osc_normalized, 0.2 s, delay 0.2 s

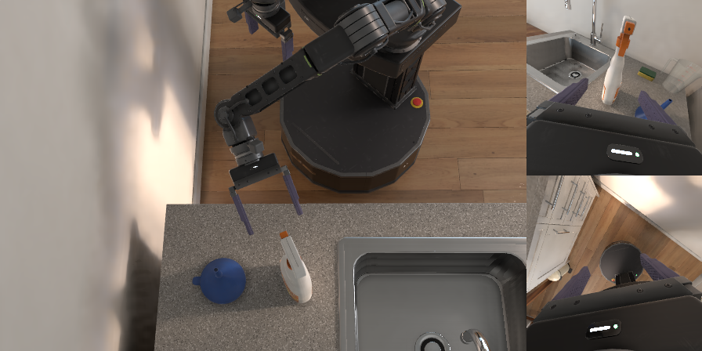R 391 13 228, 0 0 -100, 0 -100 0, 110. L 690 330 163, 34 84 -42, 93 -37 0, 110. Camera 932 694 1522, -20 -31 -93, -72 69 -7

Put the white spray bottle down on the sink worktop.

done
